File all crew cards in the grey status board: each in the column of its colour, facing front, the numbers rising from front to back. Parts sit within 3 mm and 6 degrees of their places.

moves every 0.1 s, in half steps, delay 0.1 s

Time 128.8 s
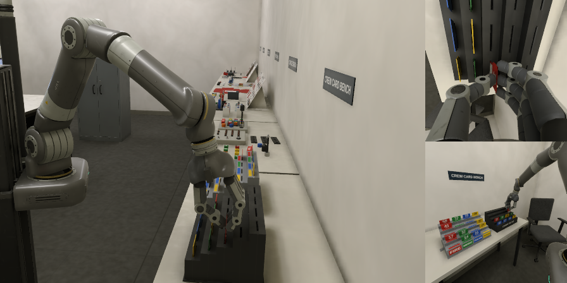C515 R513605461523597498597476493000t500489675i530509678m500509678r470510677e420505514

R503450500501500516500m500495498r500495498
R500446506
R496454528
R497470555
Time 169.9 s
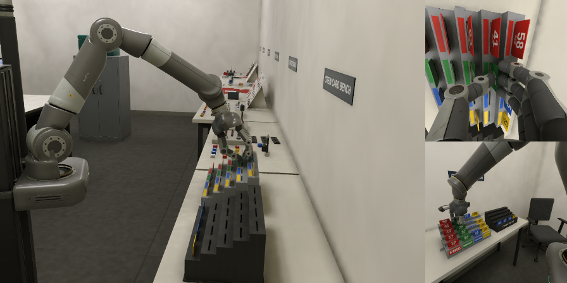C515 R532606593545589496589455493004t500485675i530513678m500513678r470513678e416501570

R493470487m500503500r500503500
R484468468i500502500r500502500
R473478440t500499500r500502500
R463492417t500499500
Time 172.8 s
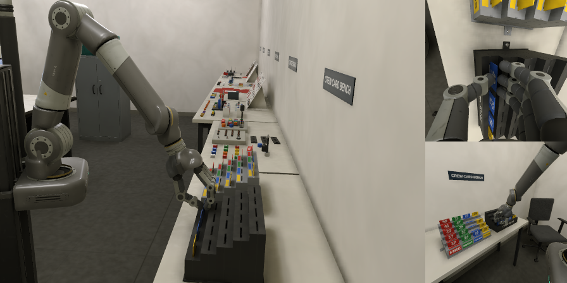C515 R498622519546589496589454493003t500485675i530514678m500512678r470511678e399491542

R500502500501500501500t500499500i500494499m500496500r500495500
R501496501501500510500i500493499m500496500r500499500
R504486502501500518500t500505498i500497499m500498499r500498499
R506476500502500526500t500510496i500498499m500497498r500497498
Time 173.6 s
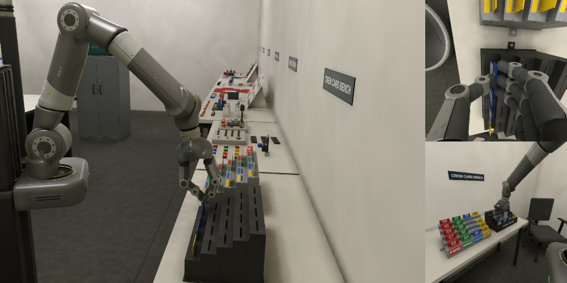C515 R499613519519598498598481492000t500488675i530510678m500509677r470508677e405493545

R503444506
R509446524
R521454546
R531460567
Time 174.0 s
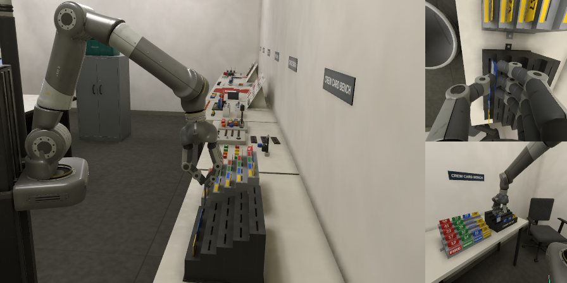C515 R501601524517599499598483492000t500488675i530509678m500509678r470508677e402492545

R535460580
R537462589
R539466590
R539468590
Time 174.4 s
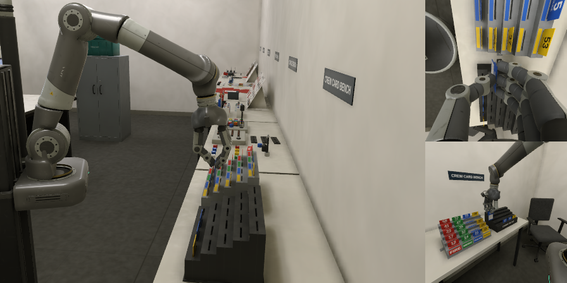C515 R509593543516599499598484492000t500488675i530509678m500509678r470508677e404493550

R537470589
R537474592500500500500
R539482593
R535500580
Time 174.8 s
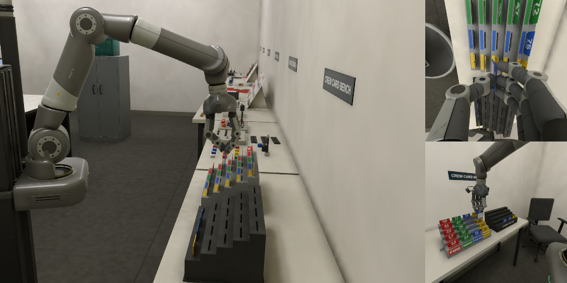C515 R518587564516599498598484492000t500488675i530509678m500509678r470508677e411496556

R528520564
R519540543
R511550523
R504542510
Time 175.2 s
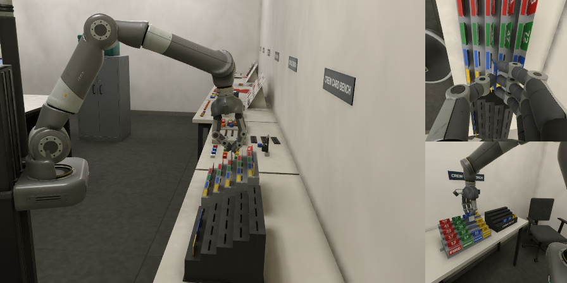C515 R522595574516599498598484492000t500488675i530509678m500509678r470508677e417500561

R500526503
R499512499
hold
hold
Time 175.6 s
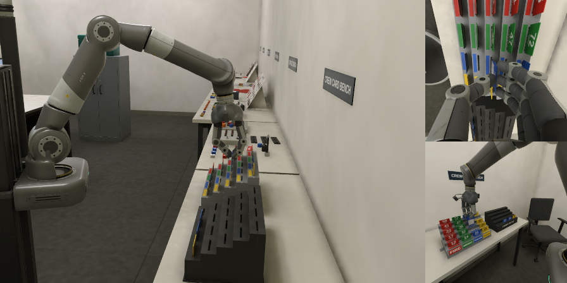C515 R522599574516599499598484492000t500488675i530509678m500509678r470508677e418500561

hold
R500508500
R500518500
R500526500500498497500
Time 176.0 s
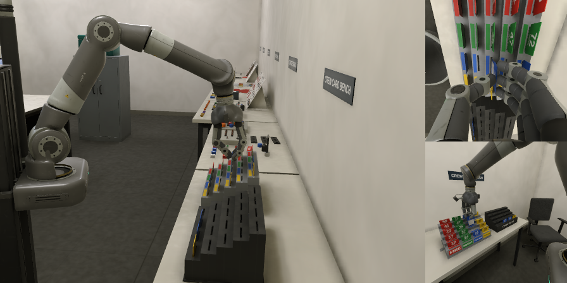C515 R522600574516599499598484492000t500488675i530509678m500509678r470508677e418501562

R499530501500498492500
R497530500499500484500
R494530500498502477500
R494530500498502472500
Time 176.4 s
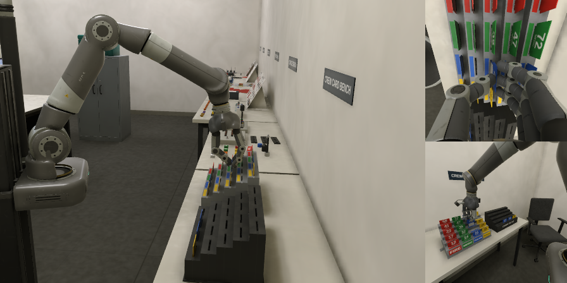C515 R522607574527596498596473493000t500488675i530509678m500509678r470509678e415499562

R496528498498500472500
R496522498498500477500
R497516500499500482500
R499508501499500487500
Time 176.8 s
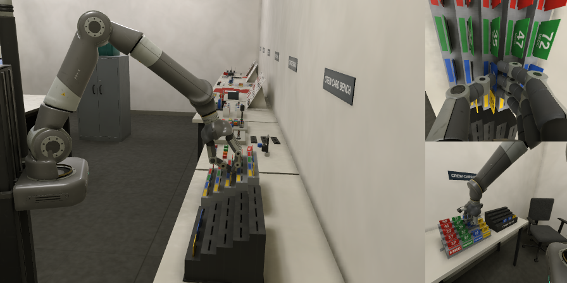C515 R522612574543590497590456493000t500488675i530509678m500509678r470509678e410497562

R500504500
hold
hold
R500500500t500507497i500496498m500495498r500495498
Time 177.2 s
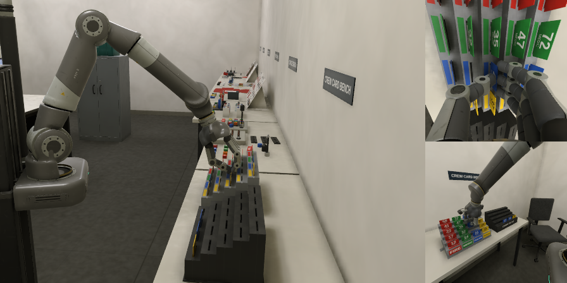C515 R521612574545589497589454493000t500488675i530510678m500509678r470509678e409496563

Rt500502499i500499499m500498499r500498499
R501498499500500500500t500499500i500501500m500501500r500501500
R501496499t500498500i500502500m500502500r500502500
R500488500t500497500i500503500m500503500r500503500
R500478497t500496500i500504500m500504500r500504500
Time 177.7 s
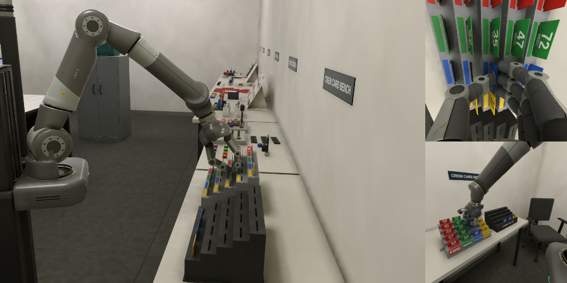C515 R522611574545589497589455493002t500486675i530512678m500512678r470512678e408496562

R495470486t500494500i500504500m500505500r500505500
R491466470t500496500i500503500
R482474443i500502500
R472488419
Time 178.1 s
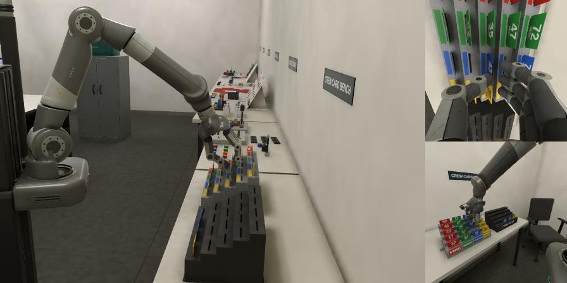C515 R519605567546589496589454493011t500481675i530516678m500516678r470516678e403494557

R469498406
R467504402
R467508402
R467508402
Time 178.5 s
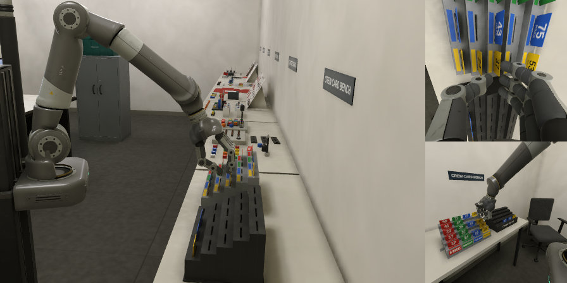C515 R512605546546589497589454493012t500481675i530516678m500517678r470516678e397491549

R467508402
R466510400
R467510399
R469510400
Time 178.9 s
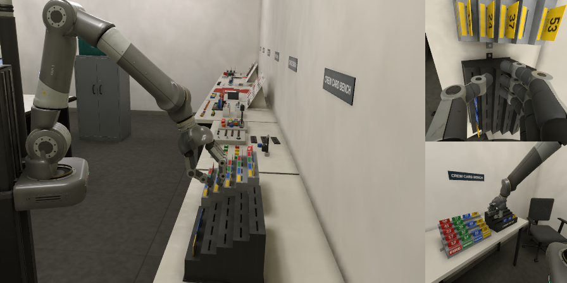C515 R505607524546589497589454493012t500481675i530516678m500517678r470516678e393490543

R467516402
R470520407
R475528424
R482534446
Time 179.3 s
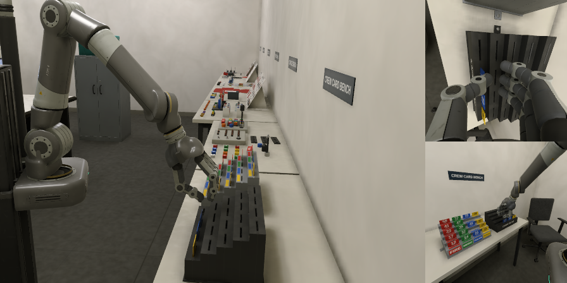C515 R498612504546589497589454493012t500481675i530516678m500517678r470516678e395490539

R489540471
R496542490
R499534499
R499526501
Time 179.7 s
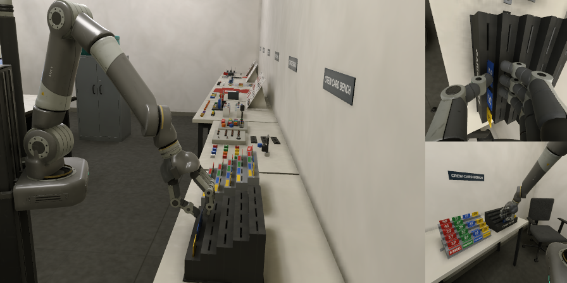C515 R497620500545589497589455493012t500481675i530516678m500517678r470516678e401492537

R500514500
hold
hold
hold
R500502500t500504501i500495500m500494500r500494500
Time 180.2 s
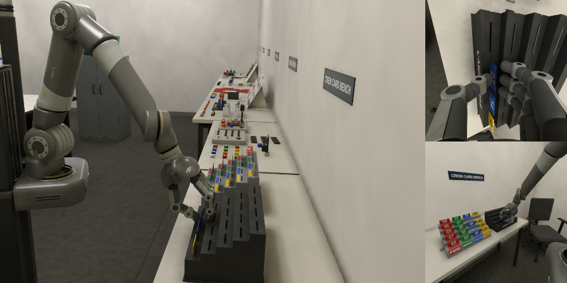C515 R497622500545589497589454493012t500481675i530516678m500517678r470516678e402493537

hold
R499502501t500505500i500495500m500494500r500494500
Rt500506500i500495500m500493499r500493499
R499504501t500506500i500495500m500493499r500493499
